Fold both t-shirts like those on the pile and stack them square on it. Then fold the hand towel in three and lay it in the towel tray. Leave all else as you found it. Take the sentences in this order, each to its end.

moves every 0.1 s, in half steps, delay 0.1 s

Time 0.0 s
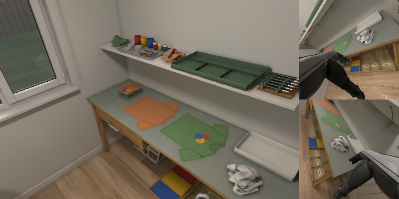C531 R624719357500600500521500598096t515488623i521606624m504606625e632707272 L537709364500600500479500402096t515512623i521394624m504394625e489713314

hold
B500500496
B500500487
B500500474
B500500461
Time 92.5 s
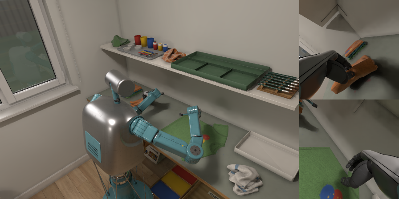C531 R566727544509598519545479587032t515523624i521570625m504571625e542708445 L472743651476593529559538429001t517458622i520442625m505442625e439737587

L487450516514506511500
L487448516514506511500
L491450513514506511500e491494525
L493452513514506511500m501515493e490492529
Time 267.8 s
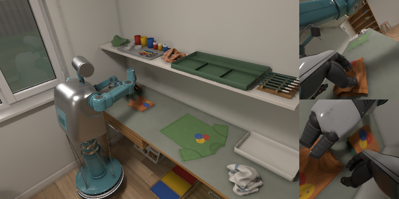C531 R452738689555582484445550567032t515523625i521570625m504571625e442687612 L427741666524594475412531535033t515477624i521430626m504429625e330732694

R512480492523508517500t500499500i500501500m500501500 L500474480509476516500t500501500i500499500m500499500
R512484490523506517500 L501474476509476518500
R514486492522506514500t500499500i500501500m500501500 L503476476509478516500t500501500i500499500
R514490492518506512500 L500482478508482514500
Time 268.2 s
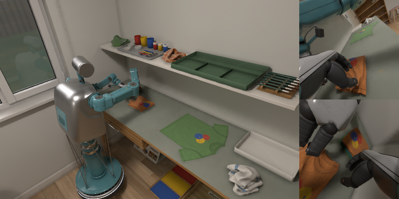C531 R454734688544590496443531576034t515522625i521572625m504572625e453688602 L427736662515598485404518521035t515478624i521429626m504428625e337728695

R507494493513504509500 L499488485504488509500
R503496496 L499494494
hold
hold
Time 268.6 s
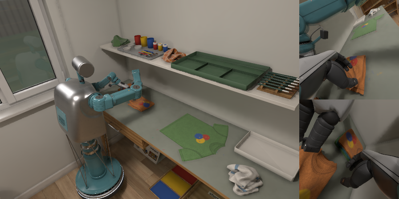C531 R455733686538592504444520581035t515522624i521572625m504572625e457690596 L427733659510599490401511512035t515478624i521428626m504428625e343726694

hold
B500499501
B502493509
B505481525
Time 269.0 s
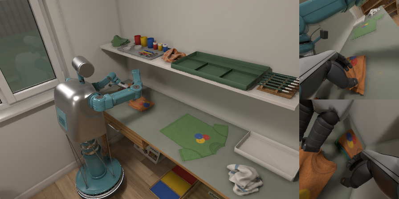C531 R455733687538592504444520580035t515522624i521572625m504572625e457690596 L426733659510599490401511512035t515478624i521428626m504428625e343726694

B508469543
B511460554
L500500498 B512458557
B511462552
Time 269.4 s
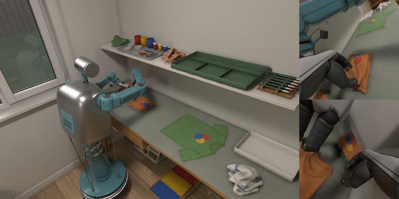C531 R453733693538592508435520574035t515522624i521572625m504572625e465690604 L427733662511599491401511500035t515478624i521428626m504428625e340726687

B508471540
B504484522
hold
hold
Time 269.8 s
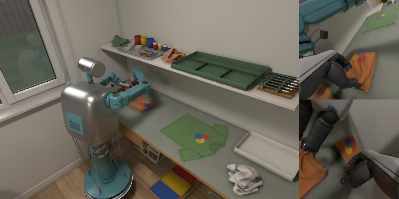C531 R450733699536592513426520565035t515522624i521572625m504572625e473690612 L429733665512599493401511488035t515478624i521428626m504428625e339726679

hold
hold
hold
hold
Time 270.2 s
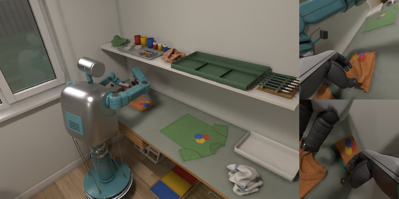C531 R450733699536592513427520565035t515522624i521572625m504572625e473690612 L428733666512599493401511488035t515478624i521428626m504428625e338726680

hold
R501500496500502502500t500499500 L499500496502492498500t500501500m500499500
R502500492497504504500i500501500m500501500 L499502494505482497500i500499500
R503502486497506506500 L498506489507472497500
R503504486495506505500t500498500i500502500m500502500 L500508488507464495500t500502500i500498500m500499500
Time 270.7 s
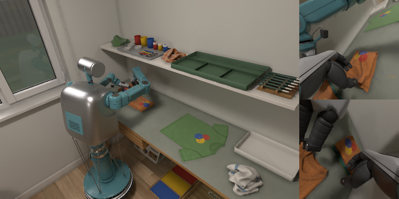C531 R450733698535593511428519566036t515521624i521573625m504573625e474690612 L428733665514599496403512480037t515479624i521427626m504427625e339727679

R503508486495508505500i500501500m500501500 L501510486507462495500
R503508486495508507500i500501500m500501500 L500510488509462496500m500498500
R503510486496508507500m500501500 L502510488509462494500
R504512489496508507500t500499500i500501500 L502510488509460494500t500501500i500499500
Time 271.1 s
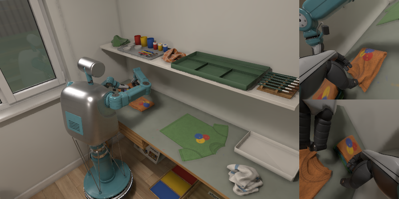C531 R450734695531595506430518569039t515520624i521574625m504574625e475691610 L428735663517598506412518455040t515480624i521426626m504426625e342730675

R504512491495506507500m500501500 L504510491509460496500
R502510492495506507500 L504512493507462495500
R502514492496506507500 L503514494507464497500
R502516490496506507500 L503516494504466499500
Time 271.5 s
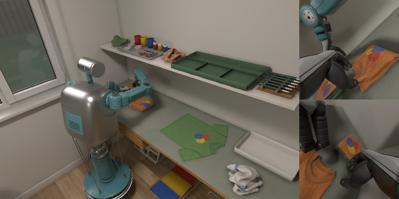C531 R451737693526596502433517572041t515519624i521575625m504575625e476692609 L429738661518597516429524433041t515481624i521425626m504425625e348734669

R504518491496504507500 L505520495504466499500
R504520493496504507500 L503524496505466497500
R503524494498504508500 L504526499505466497500
R503526494499504506500 L508526500502468498500e523534437
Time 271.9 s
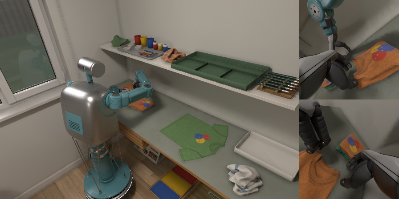C531 R451741691521598498435515574041t515519624i521575625m504575625e478695607 L430742660515596523449527419041t515481624i521425626m504425625e354736664

R503522496497502506500 L508522502502472498500e518538428
R500518498497502504500 L502518500502478500500e512526449
R498510500 Le506510479
hold
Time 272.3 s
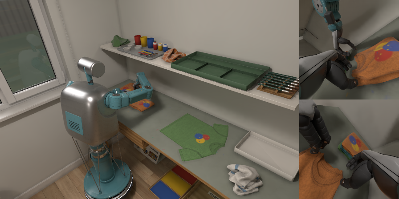C531 R451745690518598497436514575041t515519624i521575625m504575625e478698606 L431746661511596526464529411041t515481624i521425626m504425625e358742652

hold
L500500500
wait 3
L500502502
R498500500
hold
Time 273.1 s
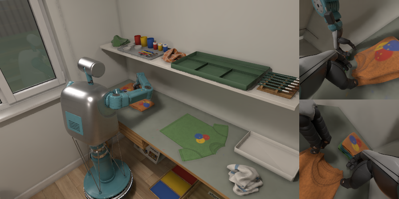C531 R451746690518598497436514575041t515519624i521575625m504575625e478698606 L431746661511596527465529411041t515481624i521425626m504425625e358743651

hold
hold
R500508498500500502500 L504508501
R499518494499500504500 L508518500496500501500e501496506
R497530493497502506500 L511528498493500503500e500492512
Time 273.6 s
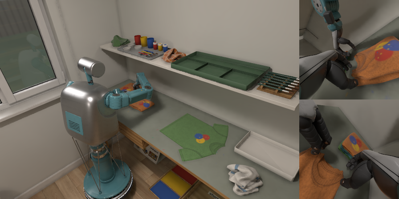C531 R451746690517598497436514575041t515519624i521575625m504575625e478699606 L431747661511596527465529411041t515481624i521425626m504425625e358743651

R497536495495502505500 L510532500493502503500e496496507
R496538497495500505500 L506536499493502503500e492506498
R498538500497500504500 L502536498493502503500
R500532500497500504500 L502530500494500501500
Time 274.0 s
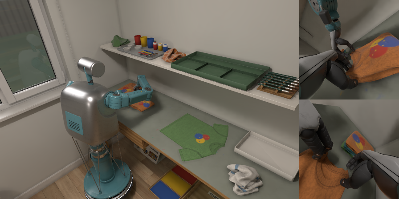C531 R450753689513599494436514575041t515519624i521575625m504575625e477702606 L433754661509597522464524410041t515481624i521425626m504425625e357742652

R500522500 L500520502496500501500e492510486
R498512500 L500512500
L500504500
hold
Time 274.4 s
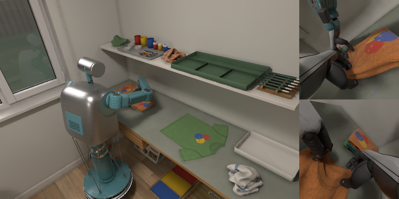C531 R450758689512599492435513575041t515519624i521575625m504575625e475705606 L433758661507598519463521409041t515481624i521425626m504425625e356744650

Rt501499500
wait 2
R502508500 L500508500
R502516500 L500516500
R500518500 L502516502
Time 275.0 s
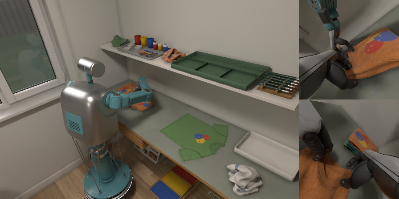C531 R450759689512599492435514575042t515518624i521575625m504575625e475705606 L433759661508598519463521409041t515481624i521425626m504425625e355744650

R500512500 L502512502
R500510498 L500510502t501500500
L500510502
R502508498
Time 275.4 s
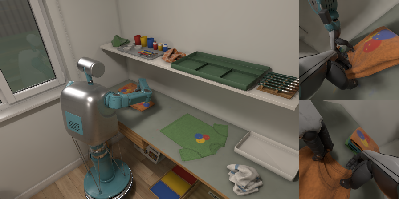C531 R450761689512599493435513575042t515518624i521575625m504575625e475706606 L433760661508598519463521409041t514481624i521425626m504425625e355745650

R502510498 L500508502t502501500
Ri500501500
Li500500499
Lt502501501m501499500
hold
Rt501501500i499501501 Lt502502501
Lt502501501i500499501
Rt500502500i499500500m500499500 L502508502t501500500m499500500
R505510497t501509499i500495499m500497499 L501508504t501491499i500505500m499503500
Rt502520496i500488497m500493498 L503506505t502480496i500513498m500507499
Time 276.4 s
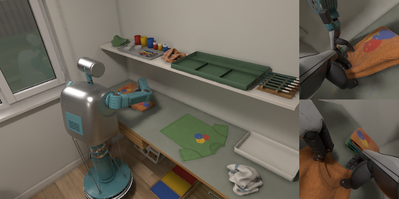C531 R450761688512599493435513575042t515518624i521574626m504575625e475706606 L433760661508598519463520409042t515481625i521424625m505424625e355745650

R505508497t503533490i500480495m500489497 L503506507t504467489i499521494m500511497
R502506498t503534488i500481494m500489497 Lt503469488i499522493m500513496
R500508498500500502500t504533486i499482494m501488497 L501504504t503476489i499520493m500513497
R501508496i499485494m501490497 L501506506t502480491i500519494m501510498
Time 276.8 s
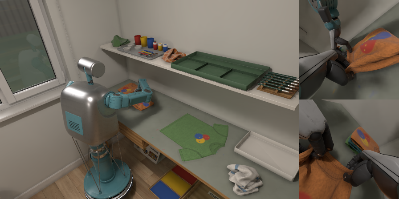C531 R451761688512599492436514575005t516541619i521558622m504564622e475706605 L433761662508598519463521409005t517456618i520437623m504435622e355745650

Rt503519492i499485495m500492499 Lm501509498
R503508496t504520490i500483493m500492498 L501506504t502478489i499521492m500510497
R503510496t504519491i500483494m500492498 L503506505t501480491i498520493m500509498
R505510495t504522490i500481493m500490497 L503506505t502477488i499522491m500510497
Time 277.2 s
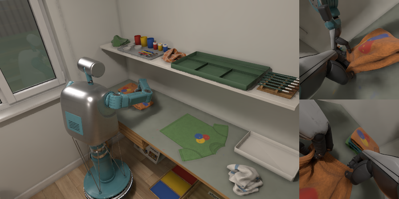C531 R451761688512599493435513575000t515544619i520558623m504560623e476706605 L433761662508598520463521410002t518456620i521438624m504439623e354745650

Rt503520491i499482493 L501508506t502478489i501522491
R505510495t504525487i498479491m501488496 L501508506t503474486i500525489m501511496
R505510495 Lt503473485
R505510493t506526485i500477489m501487495 L503506505t502472484m500512495
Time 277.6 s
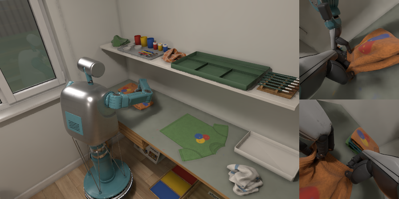C531 R451761687511599493435513575000t514545620i520557624m504559624e476706604 L434761663508598520463521410002t519456620i523439625m504440624e355745650

R507510495t507527485i502476489 L503508505t501471484i494525489m500512495
R507510495t507528484m500487494
Ri500476488 L502506502i495525488m501512495
Rt506528484i498476488m501486494 Lt502470483i496526487
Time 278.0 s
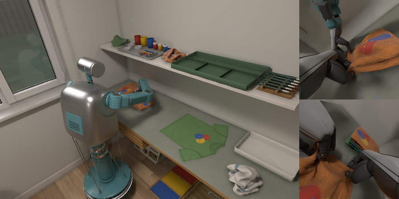C531 R452761687511599493435513575000t514545620i521556624m505558625e477707604 L434761664508598520463521410001t519457621i524440625m504441624e355744651

L499508504t502470483i498527487
Rt507529484 Lm500512495
Rm500486493 L500508502
Rt506529483i497476488m499485493
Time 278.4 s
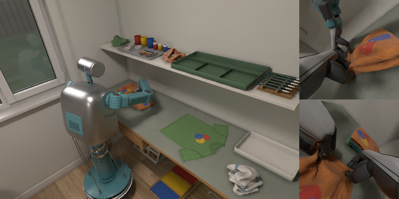C531 R452761687511599493435513575000t514546620i522555624m505558625e477707604 L434761664508598520463521410001t518457621i521439625m504442624e355744651

hold
Rt506529483i497475487
Rt507530483
hold
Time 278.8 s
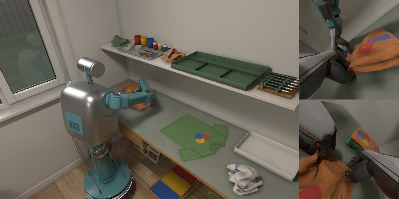C531 R452761686511599493435513575000t512546621i522555625m502557625e477707604 L434761664508598520463521410001t518457621i520439625m504442624e355744651

Rm503485493
Rt508530482i497475487
hold
hold
Rt508531482
hold
Rm503484492
Ri497475486
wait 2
Rt509531481
hold
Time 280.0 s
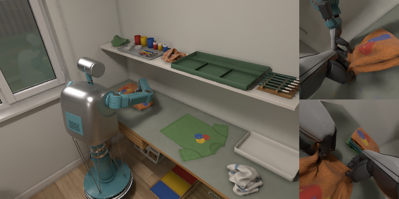C531 R452761686511599493435513575000t511546621i521553624m500557626e477707604 L434761664508598520463521410001t518457621i520439625m504442624e355744651

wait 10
R507498497502502498500 L500496502500500500500
R509484498507502497500 L498482500502502498500
R507466497511502498500 L499464496506502499500t503469483i499528487m501512494
R503450496513502498500 L499450494509504498500
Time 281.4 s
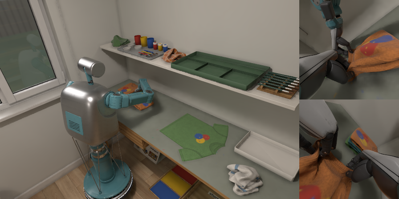C531 R453758686512599496436511576000t511546621i521553624m500556626e478706602 L434758664509597521462523410001t518456621i520439625m504442625e355744651

R503442496515502497500 L500442492507504495500t503469482m501513494e516478522
R505442495515502497500 L500446492507504497500i497529486e517474526
R505452497513502498500 L501454496506504499500t502469481m501514493e518474524
R505468497509502498500i498475487 L501466496504502499500e513482517
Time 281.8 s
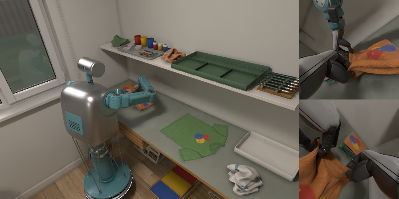C531 R453747686515599506437505578000t511546621i521553624m500556626e484703598 L434747662512596526460529413001t519456622i522439626m504442625e358740655

R502484498 L500482498
R500494500
Rt509532481 L500498500
Ri498475486
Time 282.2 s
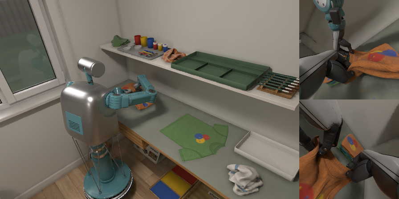C531 R454743685516598508438503578000t511546621i521553625m500556626e485701596 L434743662512595527460530413001t519456622i523439626m505442625e360738657

Rm505484492
hold
hold
hold
hold
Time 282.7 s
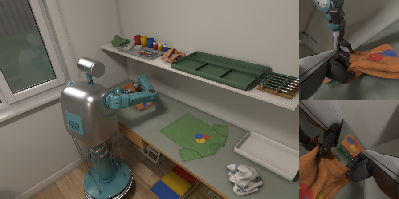C531 R454743685516598508438503578000t512546622i522552625m505557626e485701596 L434743662512595527460530413001t519456622i523439626m505442625e360738657

hold
R507484495506506501500 L498486500502504498500
R514468489512512502500 L498468500507510495500
R520452481520518504500 L496448499509514494500
R522444480524522503500 L494438501511516494500
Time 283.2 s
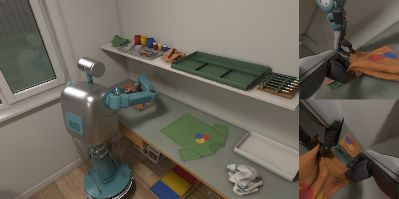C531 R455740684515598512441499581000t512546622i522552625m505557627e487701593 L434740662515595529457532416001t519456622i523439626m505442625e360737658

R522438482524526503500 L493436507511518494500
R518440483524526505500 L494442511512520492500
R513444486526524505500 L495444513512518492500e487478534
R508450489524524505500 L493448513511518494500
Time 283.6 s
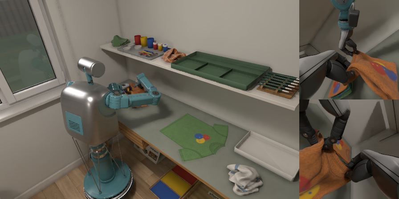C531 R459727681516595526457483589000t512545622i522553625m505557627e493700584 L433727664524591534449542425001t519456621i523439626m505442625e359734663

R502452492519522508500e510494482 L491452515507518493500
R497454493516518511500 L489456516505518495500t501469482
R495454493514516513500 L489458522503516496500
R496458491511516514500 L489460524503516496500
